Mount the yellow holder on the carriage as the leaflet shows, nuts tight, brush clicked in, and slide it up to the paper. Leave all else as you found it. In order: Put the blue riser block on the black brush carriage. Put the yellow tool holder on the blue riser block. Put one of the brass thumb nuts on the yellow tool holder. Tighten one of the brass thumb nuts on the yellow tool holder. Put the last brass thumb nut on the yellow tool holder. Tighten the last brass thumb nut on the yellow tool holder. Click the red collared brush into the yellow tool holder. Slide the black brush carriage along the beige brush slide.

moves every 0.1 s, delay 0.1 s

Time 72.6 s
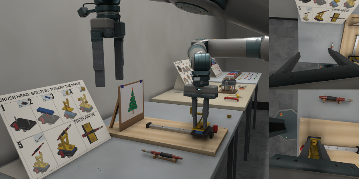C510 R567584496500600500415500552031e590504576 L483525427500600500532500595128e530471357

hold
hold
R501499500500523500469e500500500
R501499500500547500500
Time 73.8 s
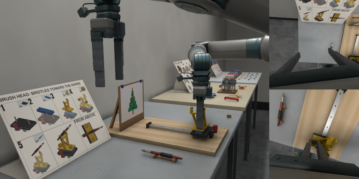C510 R567584496500600500544500590024e591507577 L483525427500600500532500595128e530471357

R501500500500578500500e501507501
R501500500500577500500
R501500500500577500500
R501500500500577500500
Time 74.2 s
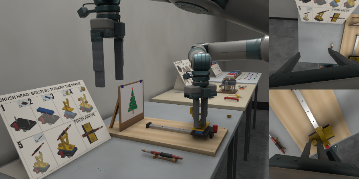C510 R567584496500600500596500528024e591509577 L483525427500600500532500595128e530471357

R502500500500578500500e501508500
R502500500500578500500
R502500500500578500500
R502500500500577500500
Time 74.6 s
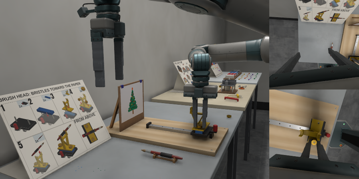C510 R567584496500600500585500447024e591512577 L483525427500600500532500595128e530471357

R502500500500577500500e501507500
R502500500500577500500
R502500500500577500500
R502500500500578500500
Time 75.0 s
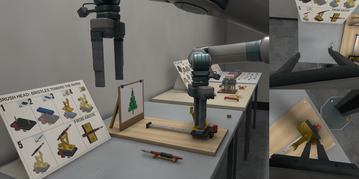C510 R567584496500600500518500402024e592514577 L483525427500600500532500595128e530471357

R502500500500578500500
R502500500500578500500e501509499
R502500500500577500500
R502500500500577500500
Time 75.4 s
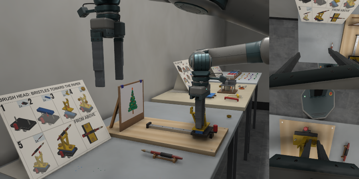C510 R567584496500600500439500421024e592517577 L483525427500600500532500595128e530471357

R502500500500576500500e501509499
R501500500500561500500
R501500500500538500500
hold
